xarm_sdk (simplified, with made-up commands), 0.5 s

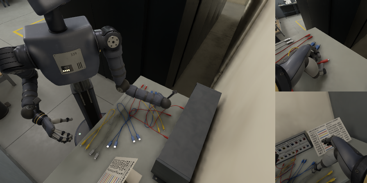R 315 -115 242, 22 86 -46, 97 -14 20, 96, tips 15 -12 123, 21 106 124, 4 106 125, -13 107 122, -28 104 102. L 235 550 10, -11 49 -87, 98 21 -1, 12, tips 17 -28 107, 17 -66 108, 7 -44 74, -10 -40 66, -21 -39 59. Base. Camera 777 26 979, -56 30 -77, 44 90 3
right.set_servo_cartesian([314.7, -114.9, 241.7, 156.8, -59.9, 102.2])
right.set_gripper_position(850)
right.move_thumb(15.0, -12.1, 123.0)
right.move_index(21.1, 105.7, 124.2)
right.move_middle(4.0, 106.4, 125.3)
right.move_ring(-12.5, 106.8, 121.6)
right.move_little(-28.2, 104.4, 102.2)
left.set_servo_cartesian([235.5, 550.2, 10.3, -179.6, -30.0, 101.8])
left.set_gripper_position(108)
left.move_thumb(17.3, -27.8, 106.8)
left.move_index(17.3, -66.0, 107.9)
left.move_middle(6.5, -43.9, 73.8)
left.move_ring(-9.9, -39.7, 66.3)
left.move_little(-21.0, -38.6, 59.4)
base.move(0.0, 0.0, 0.0)

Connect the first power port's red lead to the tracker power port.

right.set_servo_cartesian([314.6, -115.4, 241.5, 156.8, -60.0, 102.2])
right.move_thumb(14.9, -12.0, 123.1)
right.move_index(21.1, 105.6, 124.3)
right.move_middle(3.9, 106.3, 125.3)
right.move_ring(-12.6, 106.7, 121.6)
right.move_little(-28.2, 104.3, 102.2)
left.set_servo_cartesian([233.7, 555.9, -2.7, -179.8, -30.0, 101.9])
left.set_gripper_position(94)
left.move_thumb(17.4, -30.3, 106.8)
left.move_index(17.8, -63.4, 107.9)
left.move_middle(6.5, -44.0, 73.9)
left.move_ring(-9.9, -39.7, 66.4)
left.move_little(-20.7, -38.6, 59.4)
